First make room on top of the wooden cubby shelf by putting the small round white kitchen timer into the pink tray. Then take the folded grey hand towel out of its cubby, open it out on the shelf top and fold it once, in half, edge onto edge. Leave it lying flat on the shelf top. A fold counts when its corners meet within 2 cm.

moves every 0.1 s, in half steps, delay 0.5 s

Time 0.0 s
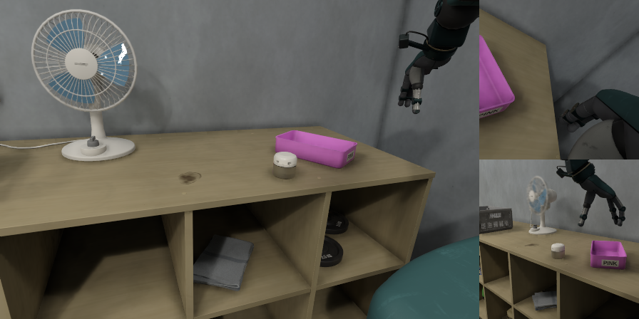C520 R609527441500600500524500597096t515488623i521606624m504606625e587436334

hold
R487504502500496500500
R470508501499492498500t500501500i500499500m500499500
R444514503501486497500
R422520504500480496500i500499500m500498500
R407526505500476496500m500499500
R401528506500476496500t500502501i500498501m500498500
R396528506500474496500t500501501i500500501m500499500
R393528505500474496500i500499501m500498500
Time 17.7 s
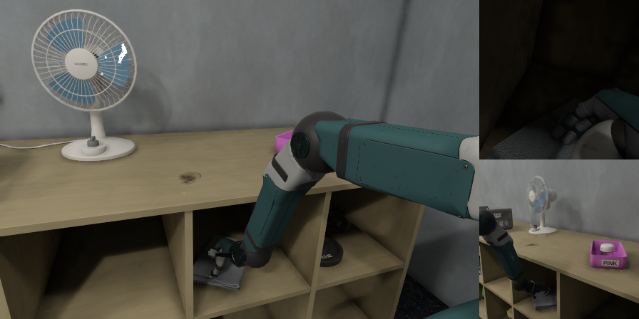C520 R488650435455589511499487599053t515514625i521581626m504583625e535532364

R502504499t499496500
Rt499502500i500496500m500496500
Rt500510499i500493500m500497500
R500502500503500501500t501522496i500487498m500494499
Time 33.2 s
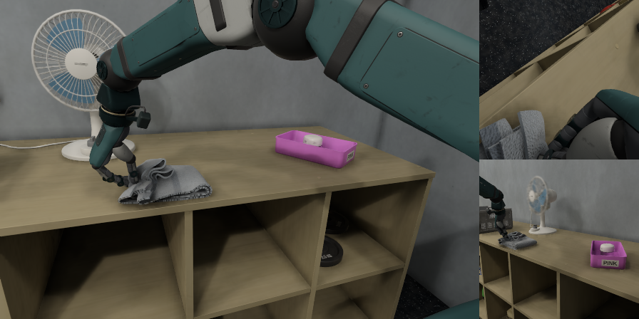C520 R444567401535584542415547476002t522540624i518558626m504556625e516489336

R478502495500516513500t501497500i499504500m500504500
R478502495500516513500t501495500i500505500m500505500
R476502496501516515500i500504500m500504500
R476502496501516515500t500495500i500505500m500505500
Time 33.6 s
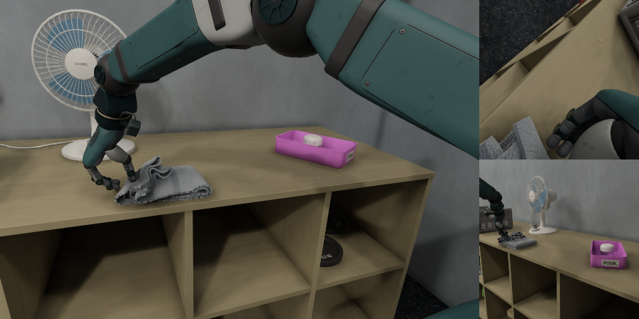C520 R440569400532587539409540486024t514527625i522566625m504566625e516488335

R476498496500514513500m500503500
R480480496500508509500i500502500
R486456494t500497500i500502500m500502500
R499438489502504508500i500502500m500502500
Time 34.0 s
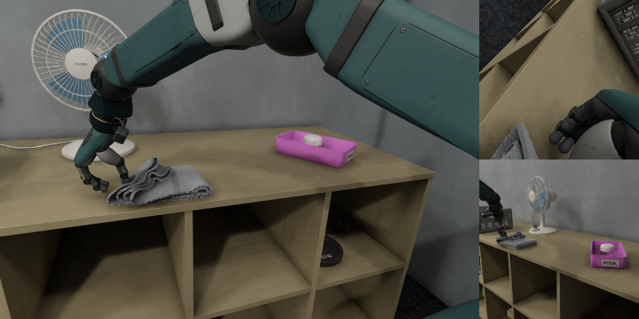C520 R435569399527589535405530497034t515522625i521571626m504572625e515487334

R515432486503510516500t500495500i500504500m500505500
R532438484504516522500
R544450485503520525500t501496500i500504500m500504500
R540466487502516523500
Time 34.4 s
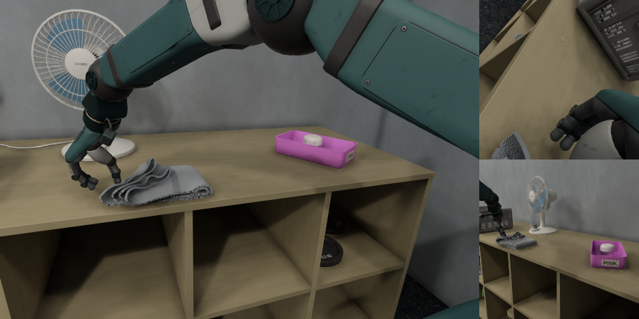C520 R430567399523592533403522505042t515519625i521575626m504575625e515487333

R530476492502512517500
R516488497
R506496499499502503500
R500500500500500500500
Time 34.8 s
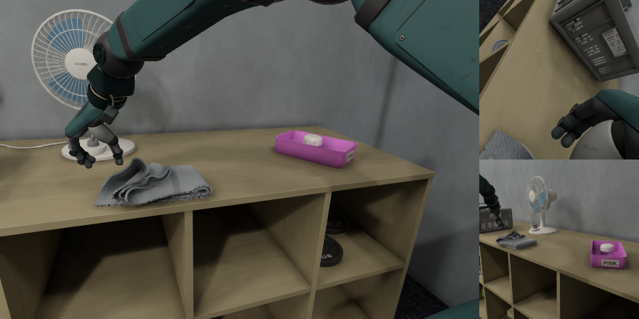C520 R434554396514593534401510513051t515514625i521579626m504580625e521475329

hold
hold
hold
R512502507503502505500t500499500i500501500
